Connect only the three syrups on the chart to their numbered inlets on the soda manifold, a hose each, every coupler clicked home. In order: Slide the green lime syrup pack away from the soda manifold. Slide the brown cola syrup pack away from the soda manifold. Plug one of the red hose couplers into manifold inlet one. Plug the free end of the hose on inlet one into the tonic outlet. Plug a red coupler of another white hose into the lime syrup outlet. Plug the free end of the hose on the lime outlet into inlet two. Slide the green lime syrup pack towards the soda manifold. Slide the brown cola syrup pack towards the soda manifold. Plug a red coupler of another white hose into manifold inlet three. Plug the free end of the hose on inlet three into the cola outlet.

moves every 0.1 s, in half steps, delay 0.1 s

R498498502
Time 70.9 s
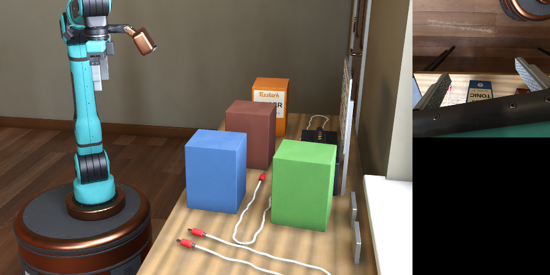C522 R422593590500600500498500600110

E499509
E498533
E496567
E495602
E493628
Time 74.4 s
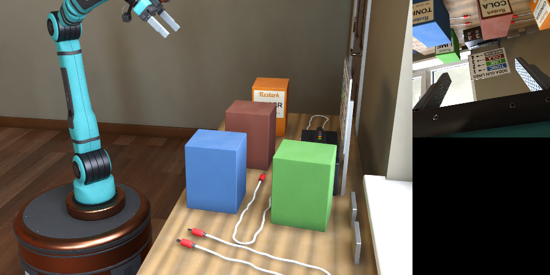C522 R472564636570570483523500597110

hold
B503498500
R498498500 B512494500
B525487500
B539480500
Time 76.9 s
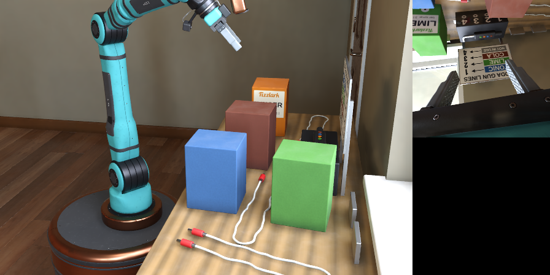C522 R524572608562578499500501600080

R585604431495434536500
R586606429491434535500
R587606428488434534500
R584604425485434533500
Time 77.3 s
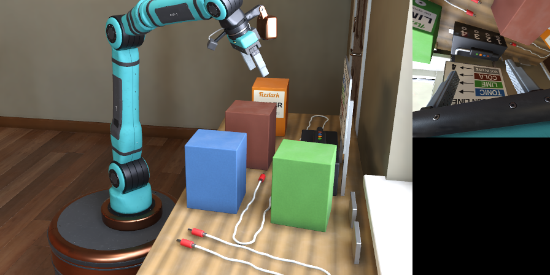C522 R539590596542589516464501593080

R584604424480434530500
R586604422477432528500
R588604420474434526500
R586602418474434525500
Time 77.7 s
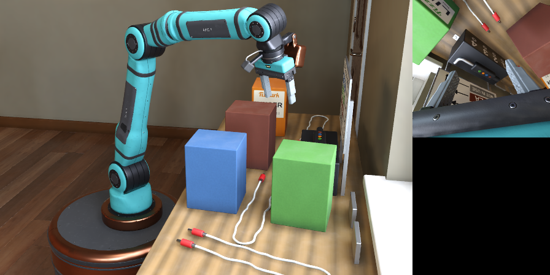C522 R553608583519597517431501573080

R584596420471438522500
R577590426472444517500
R561584443477456513500
R543584458483468507500
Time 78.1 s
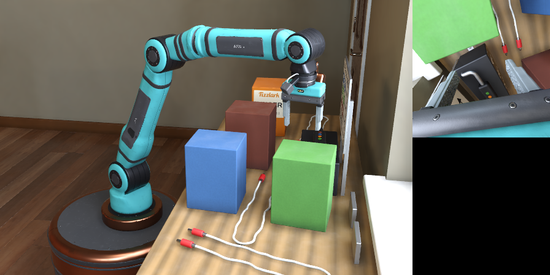C522 R567624570503600506410500545080

R523590478
R509596490494492500500
R499596498
R496586501
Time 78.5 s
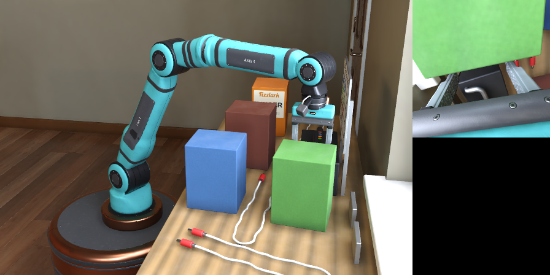C522 R571640566500600500406500535080

R497558503500500500500
R497528503
hold
hold
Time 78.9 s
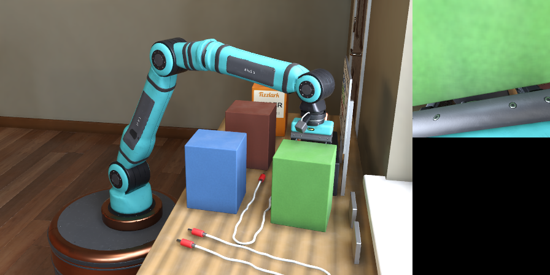C522 R571649566500600500406500534080

hold
hold
hold
R497494503
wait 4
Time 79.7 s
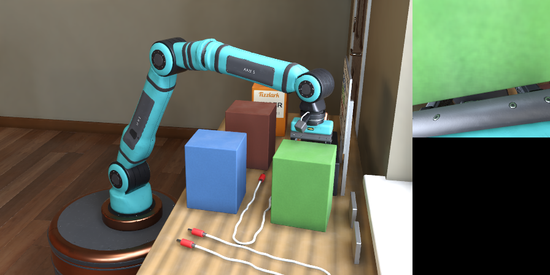C522 R571649566500600500406500535080

R493496494
R490496484
R486496469
R482496458
R479496450
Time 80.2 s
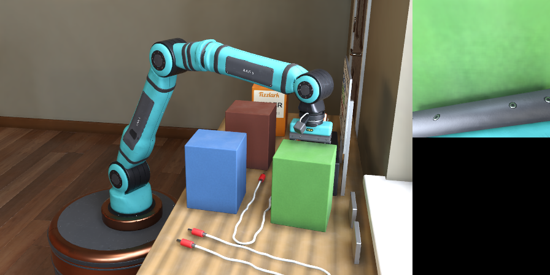C522 R570649564500600500406500534080

R476496441
R475496437
R476496439
R476494441
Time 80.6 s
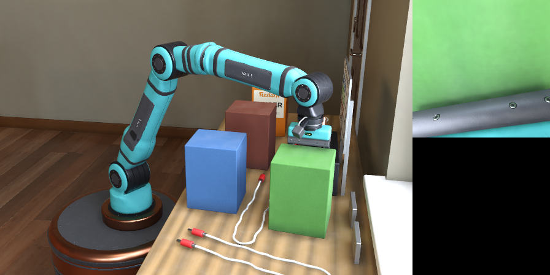C522 R567649555500600500406500534080

R474494441
R474494441
R474494441
R474494441
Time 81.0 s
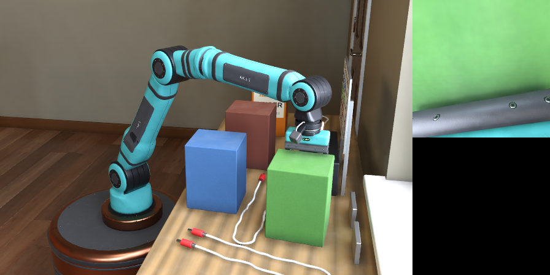C522 R563649546500600500406500534080

R476494439
R476496441
R478496444
R481496460
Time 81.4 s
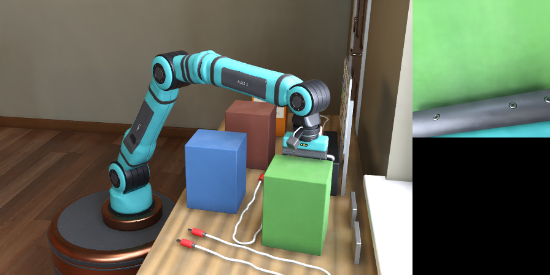C522 R560649537500600500406500534080

hold
R497496499
R502496512
R503496514
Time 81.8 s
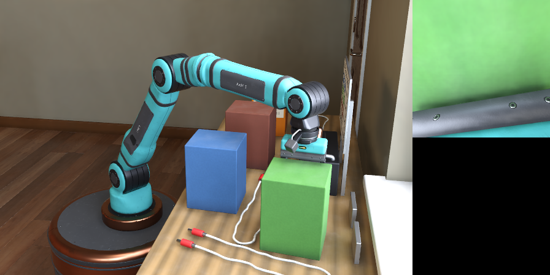C522 R559649533500600500406500534080

hold
hold
hold
hold
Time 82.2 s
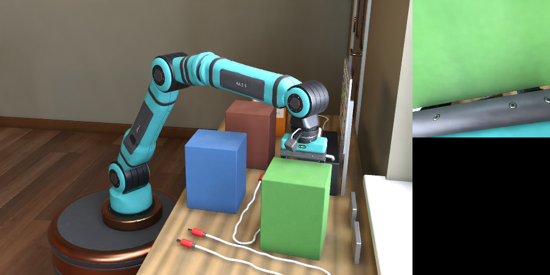C522 R559649534500600500406500535080

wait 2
R498484529500510500500
R498472558500524500500
R497460599500542500500
R496456625500554500500
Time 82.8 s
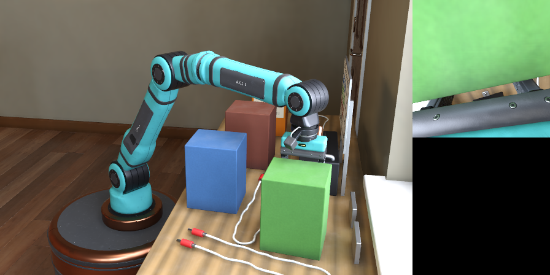C522 R559648538500600500408500539080

R495456643500564500500
R497454654500568500500
R494452658499570498500
R496454660500570500500
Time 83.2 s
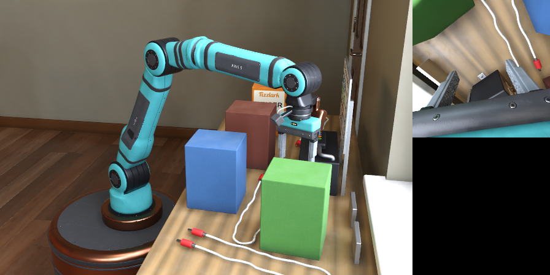C522 R559641559500600500426500567080

R495454660501570499500
R497456659501570498500
R497456661501572498500
R497456662500572500500
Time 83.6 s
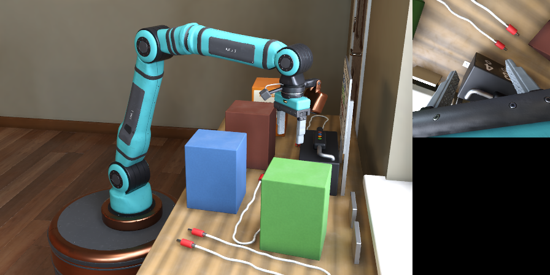C522 R559634585500600500458500591080

R497458662500572500500
R498464660502570500500
R497474653502568498500
R496490640502562498500
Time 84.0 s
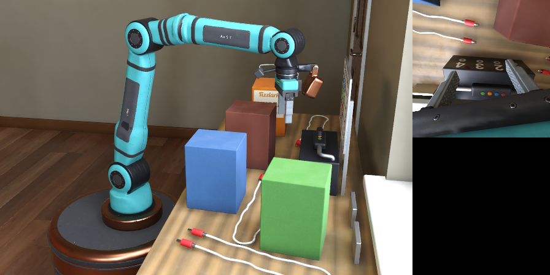C522 R559628611500600499497501600080

R496520613500550500500
R497548580500536500500
R498576544
R499592519
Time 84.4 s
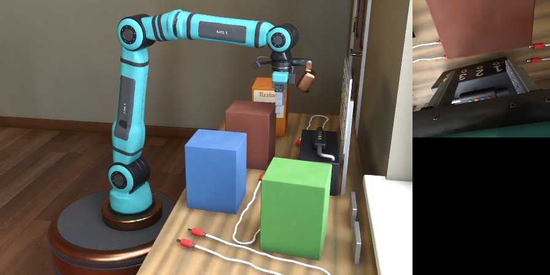C522 R558629631500600499528501596080

R499594509502502499500
R499586504
R497558503
R497530503
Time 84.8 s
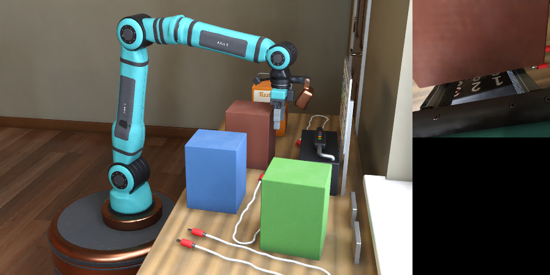C522 R559645633500600500532500595080

hold
hold
hold
R491498503
R481496506
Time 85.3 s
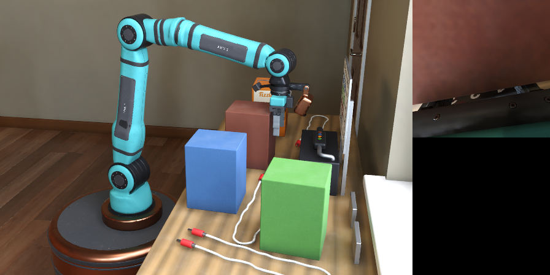C522 R558649633500600500532500595080

R466496511
R457496516
R449496519
R442496521
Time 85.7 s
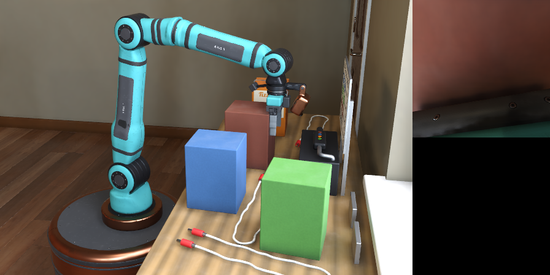C522 R555649634500600500532500595080

R438494523
R438494523
R440494522
R442494521
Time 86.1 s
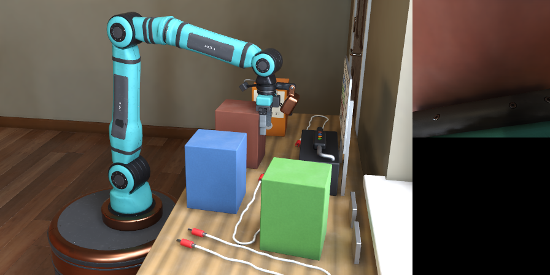C522 R547649637500600500531500595080

R441494520
R441492520
R441492520
R443492519
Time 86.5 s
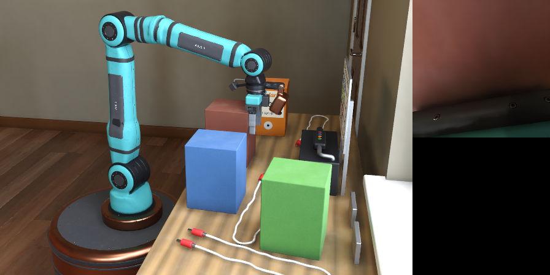C522 R538649640500600500532500595080

R459494516
hold
R499496503
R509496497
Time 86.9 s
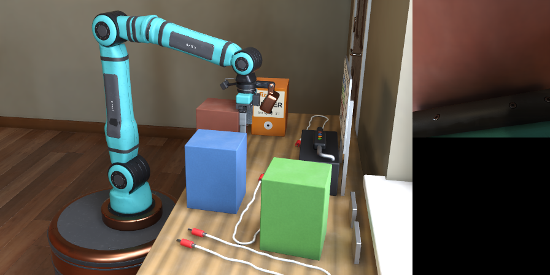C522 R531649643500600500532500595080

R511496496
hold
hold
hold
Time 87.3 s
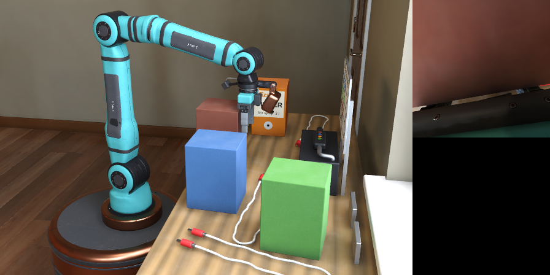C522 R533649642500600500532500595080

hold
R501468497500504500462
R502438493500510500500
R506408481501520502500
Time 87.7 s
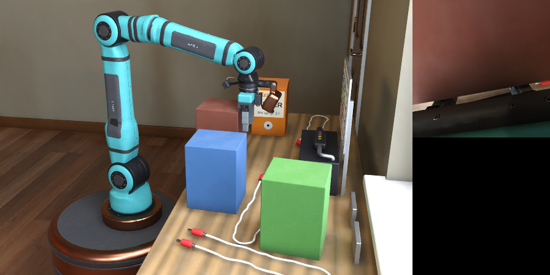C522 R533647642500600500533500595057

R511402471501530504500
R519422450503548507500
R526454434507564510500
R532496423508576512500
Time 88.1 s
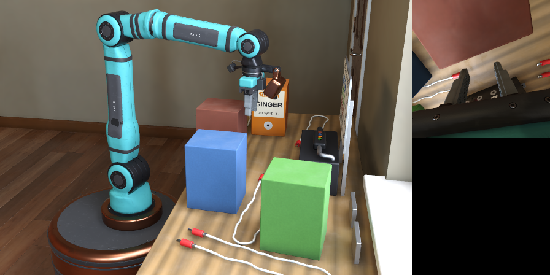C522 R535632636498600501550500587042

R533528419509580511500
R535548420510582510500
R534556422511582508500
R537562422511582506500
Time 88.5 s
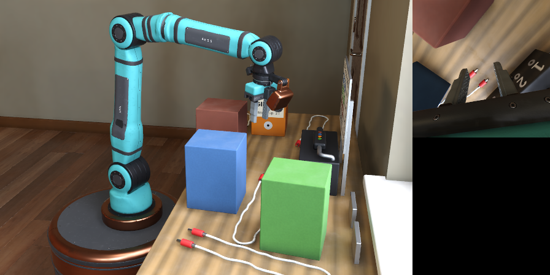C522 R541635624494599508579500561042

R537564422511582504500
R538566423512582503500
R539566422512580502500
R538566426512574500500
